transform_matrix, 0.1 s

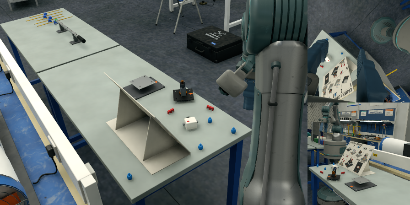R 240 -451 350, 0 0 -100, -16 99 0, 75. Base. Camera -25 315 915, 53 -63 -56, -80 -59 -9
matrix: -0.987 -0.160 -0.002 0.240 -0.160 0.987 0.000 -0.451 0.002 0.000 -1.000 0.350; gripper: 0.075
base: 0.000 0.000 0.000

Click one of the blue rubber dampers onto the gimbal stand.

matrix: -0.958 -0.287 -0.003 0.265 -0.287 0.958 0.001 -0.414 0.003 0.001 -1.000 0.347; gripper: 0.070
